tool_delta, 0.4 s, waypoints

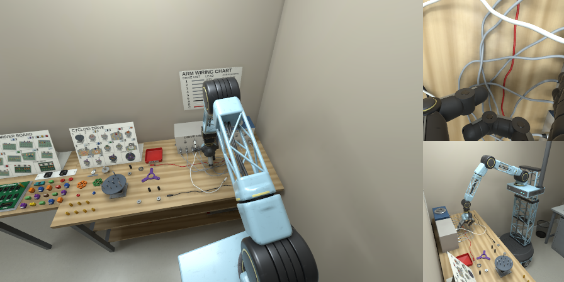R -17 1002 790, 0 100 0, -17 0 99, 108, tips 0 -21 158, 30 112 167, 0 111 167, -30 -25 119. Base. Camera 1074, 0 71 70, 100 0 0

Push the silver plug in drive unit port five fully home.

R500502515500500500499t500500500i500499501m500500500r500500500 B500500500
